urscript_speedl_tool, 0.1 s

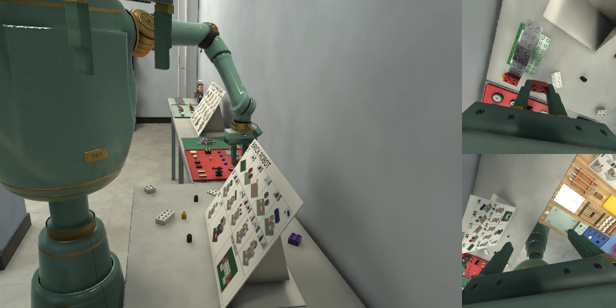R -129 39 430, 0 100 0, -56 0 -83, 110. L 53 431 1115, -1 100 0, -91 -1 -42, 31. Base. Camera 567, 2 34 94, 100 -6 0

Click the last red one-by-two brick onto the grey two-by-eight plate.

speedl(in_tool([0.000, 0.000, 0.000, 0.00, 0.00, 0.00]), a=5) # right
rq_move(0) # right
speedl(in_tool([0.190, -0.099, -0.048, 0.00, -0.01, 0.58]), a=5) # left
rq_move(255) # left
set_base([0.000, 0.000, 0.00])
